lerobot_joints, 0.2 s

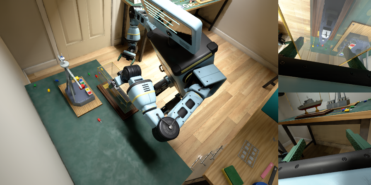R joints 96 87 -148 110 49 72 -14, 259 -346 -19, 68 73 0, 73 -68 1, 108. L joints 117 30 -76 118 -96 75 13, 451 -1 169, 12 -45 -88, 96 27 0, 106. Torso joints 301. Base. Camera 687 539 889, -36 -48 -80, -90 40 17
{"right_j1.pos": 95.7, "right_j2.pos": 86.9, "right_j3.pos": -147.7, "right_j4.pos": 110.2, "right_j5.pos": 48.5, "right_j6.pos": 72.4, "right_j7.pos": -13.6, "right_grip.pos": 98, "left_j1.pos": 117.4, "left_j2.pos": 29.7, "left_j3.pos": -76.0, "left_j4.pos": 118.2, "left_j5.pos": -96.2, "left_j6.pos": 75.0, "left_j7.pos": 13.3, "left_grip.pos": 96, "t1.pos": 300.9, "forward.pos": 0.0, "left.pos": 0.0, "turn_left.pos": 0.0}

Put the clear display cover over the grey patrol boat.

{"right_j1.pos": 95.6, "right_j2.pos": 86.9, "right_j3.pos": -147.8, "right_j4.pos": 110.1, "right_j5.pos": 48.5, "right_j6.pos": 72.5, "right_j7.pos": -13.6, "right_grip.pos": 98, "left_j1.pos": 115.5, "left_j2.pos": 30.0, "left_j3.pos": -77.2, "left_j4.pos": 118.6, "left_j5.pos": -98.6, "left_j6.pos": 73.8, "left_j7.pos": 13.3, "left_grip.pos": 87, "t1.pos": 300.9, "forward.pos": 0.2, "left.pos": 0.0, "turn_left.pos": 0.0}
